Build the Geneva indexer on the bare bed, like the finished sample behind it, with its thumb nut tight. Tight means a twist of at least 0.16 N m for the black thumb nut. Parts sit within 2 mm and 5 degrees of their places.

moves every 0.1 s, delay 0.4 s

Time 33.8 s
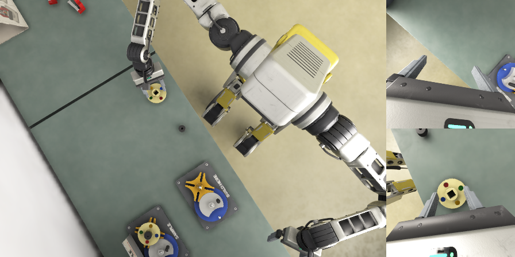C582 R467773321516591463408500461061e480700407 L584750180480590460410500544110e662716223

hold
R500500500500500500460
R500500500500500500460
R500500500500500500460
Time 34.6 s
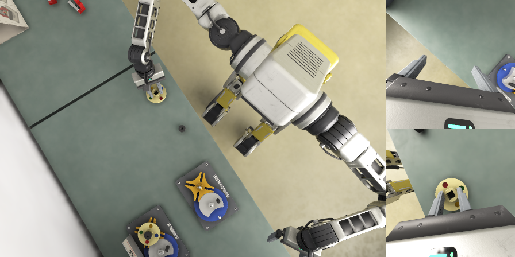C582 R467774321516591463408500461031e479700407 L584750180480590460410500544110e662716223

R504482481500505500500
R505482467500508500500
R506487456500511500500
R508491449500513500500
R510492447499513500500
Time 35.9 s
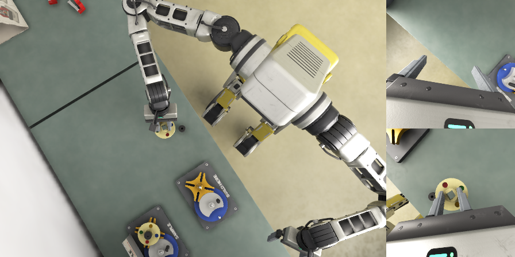C582 R480761279501591459400500498031e456712367 L584750180481590460410500544110e662716223

R526491454500515499500e513497432
R523492453500514499500
R521492455499513500500
R520494458499513500500
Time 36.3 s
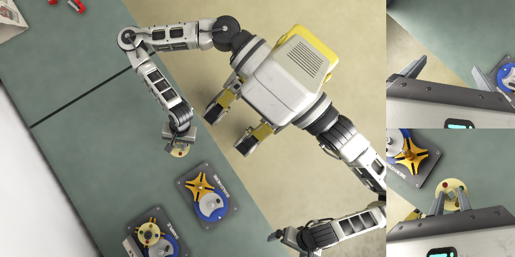C582 R494758262491591460402500521031e456715337 L584749180481590460410500544110e662716223

R517495464499511500500
R514497470500509500500
R511499477500507500500
R508502484500505500500
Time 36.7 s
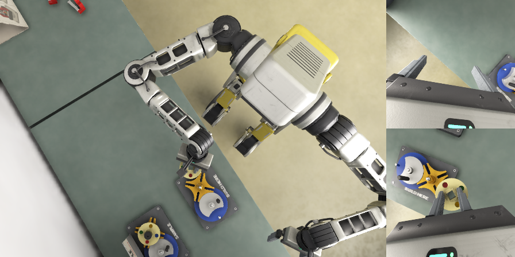C582 R504754242484591463409500541031e466713312 L584750180481590460410500544110e662716223

R504505490
R502507495499501500500
R500508498
R500506500
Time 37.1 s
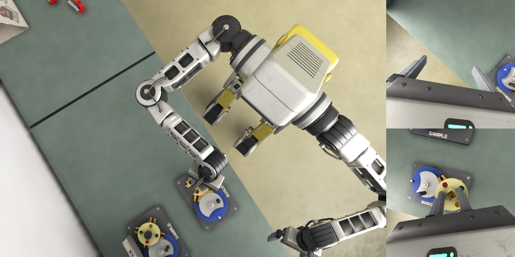C582 R510754230479591465415500552031e474713302 L584750180481590460410500544110e662716223

R500503501
hold
R500501500
hold
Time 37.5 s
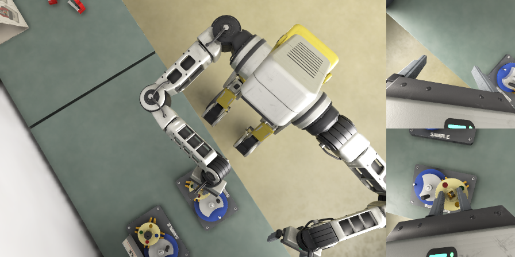C582 R510757228478591465416501554031e475714301 L584750180481590460410500544110e662716223

hold
R501503499505500503500
R501506498510501506500
R501508497511501508500
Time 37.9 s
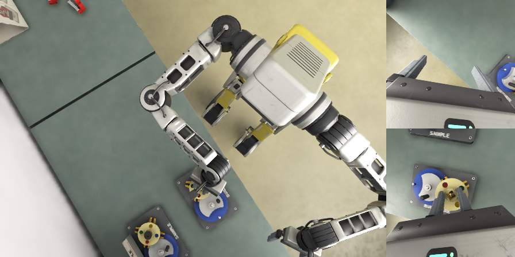C582 R510757228478591465416501554031e474714301 L584750180480590460410500544110e662716223

R501508499509500507500
R500505500505500504500
R500503500502500501500
R500502501
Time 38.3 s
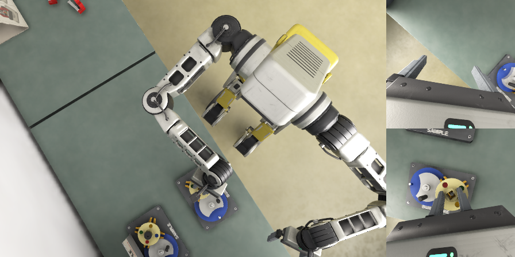C582 R511759228473593474416491554031e480713296 L584750180481590460410500544110e662716223

R499502502
hold
R499501502499500499500
R499502502494500496500
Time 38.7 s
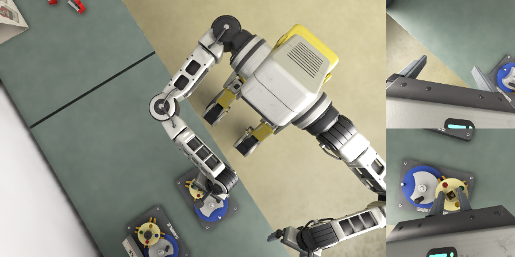C582 R511761227468593480417483553031e482713294 L584750180481590460410500544110e662716223

R499503502491500494500
R500502501493500496500
hold
hold
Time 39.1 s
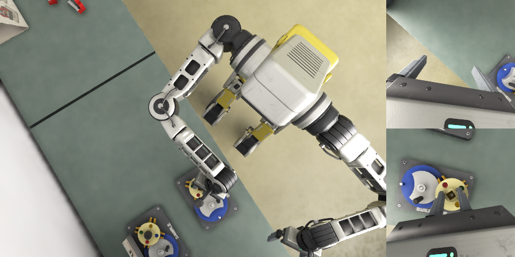C582 R510762228469593478417485553031e479714296 L584750180480590460410500544110e662716223

hold
R499502500497500497500
R499504500494500496500
R500504500495500497500
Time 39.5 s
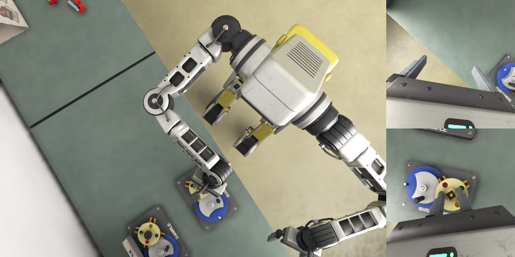C582 R510762228474592470416494554031e477715299 L584750180480590460410500544110e662716223

R500504500
hold
hold
R500501500500500500515
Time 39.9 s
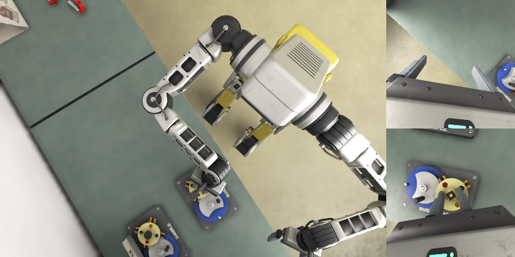C582 R510764228477591466416500554031e475717301 L584750180480590460410500544110e662716223

hold
R500500500
hold
hold
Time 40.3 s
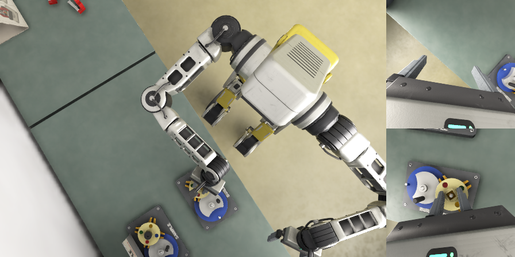C582 R510764228478591465416500554036e475718301 L584750180480590460410500544110e662716223

hold
R500494501500499500500
R499487503501497500503
R497483511502491499500
R495484521504484498503
R493490532507475497500
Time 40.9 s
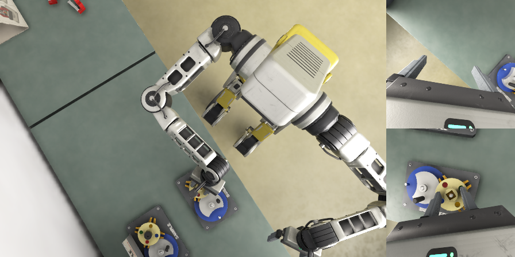C582 R510764228478591465416500554046e475717302 L584750180480590460410500544110e662716223

R491498539508469497500
R490503543509467498500
R490505544510467499504
R489505544510467500500
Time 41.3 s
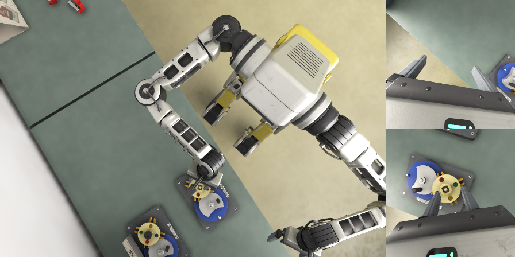C582 R508757237488593467406500533050e468714309 L584750180480590460410500544110e662716223

R488505544510466501500
R487505544509466503500
R487505544509466504500
R487505544508467505500
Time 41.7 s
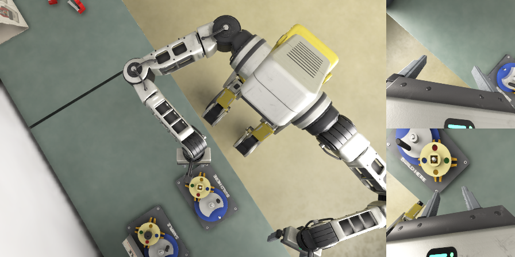C582 R504759255503597477401500485054e459713325 L584750180480590460410500544110e662716223

R486505543508468506500
R488506537506472505500
R491507528505478504500
R494509516503487503500
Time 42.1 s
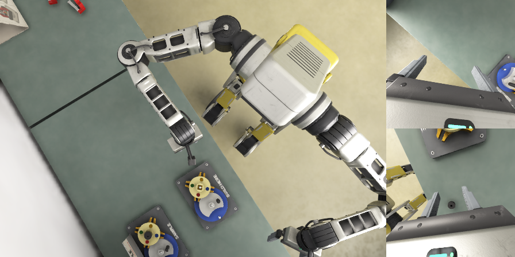C582 R498761274505600492420499440054e456712339 L584750180480590460410500544110e662716223

R497509506502494501500
R499506502
R500503500500500500500
hold
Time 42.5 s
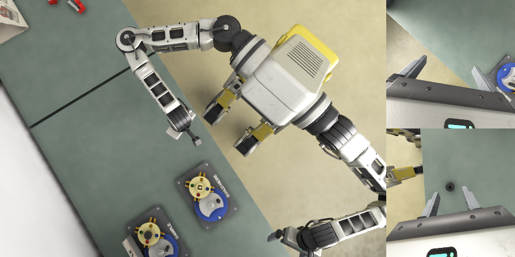C582 R494764286500600499444500417054e455712347 L584750180480590460410500544110e662716223

R500501500
hold
hold
hold
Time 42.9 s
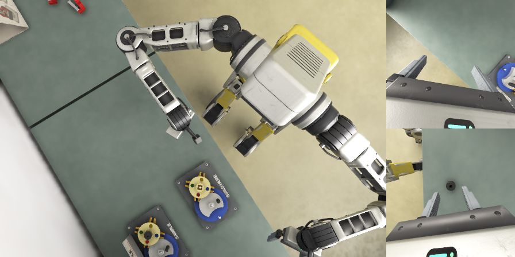C582 R493765286500600500445500416054e455712347 L584750180480590460410500544110e662716223

R500507499
R500515499e500502500
R501521500e501505499
R501522500
R501518500
R500511500
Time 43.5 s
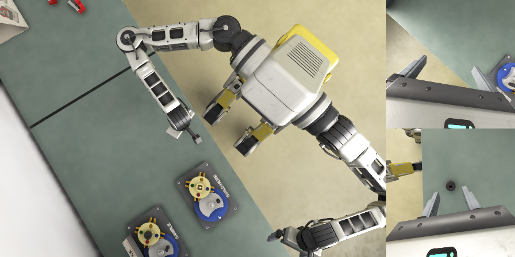C582 R493768286500600500445500416054e455713347 L584750180480590460410500544110e662716223

R500506500
hold
hold
hold
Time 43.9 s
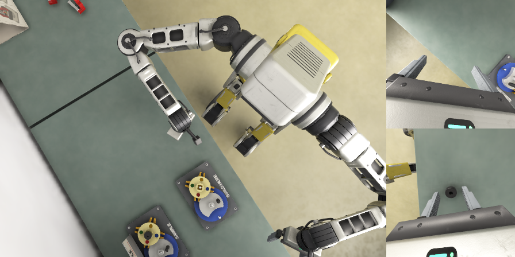C582 R494776286500600500445500416054e455716347 L584750180481590460410500544110e662716223

R500500500
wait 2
R500500500500500500460
R500500500500500500460
R500500500500500500460
R500500500500500500490
R500497499500500500490
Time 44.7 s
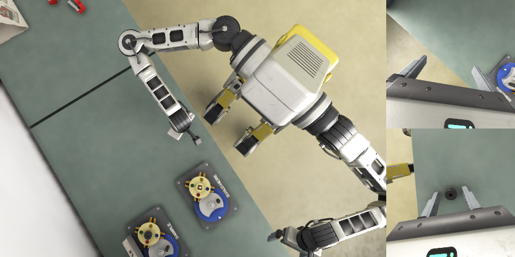C582 R494777286500600500445500416054e455716347 L584750180480590460410500544110e662716223

R500492499500499500490
R501486495500494500500
R503482490500487500500
R505483482500480500500
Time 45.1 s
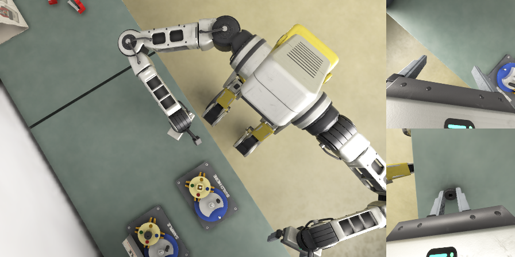C582 R494777286500600500445500416027e455716347 L584750180480590460410500544110e662716223

R507487476500472500500
R509491473500468500500
R509492471500466500500
R509492471500466500500
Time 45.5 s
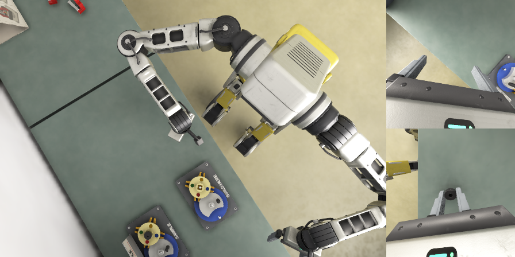C582 R494771283500600500457500410027e455713342 L584750180480590460410500544110e662716223

R508492471499466500500
R508491471499466500500
R509492472500466500500
R509492472500466500500
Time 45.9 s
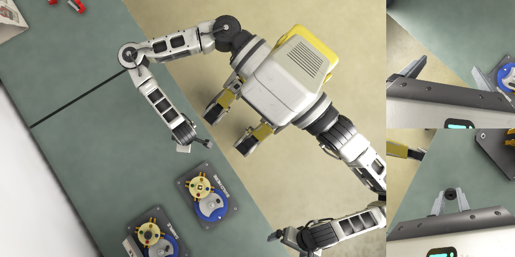C582 R498766271500600501503501400027e458712329 L584750180481590460410500544110e662716223

R508492472499466500500
R508492471499466500500
R509492471500466500500
R509491471500466500500
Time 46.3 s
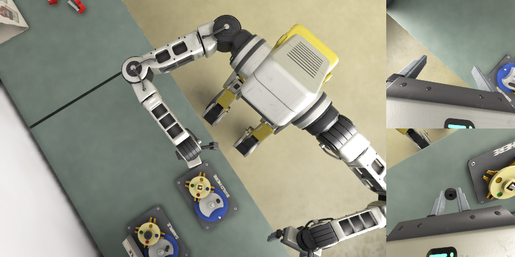C582 R502763259500600501551501414027e462709317 L584750180481590460410500544110e662716223

R508492472499466500500
R508493473499467501500
R508494474500469501500
R507495477500473500500
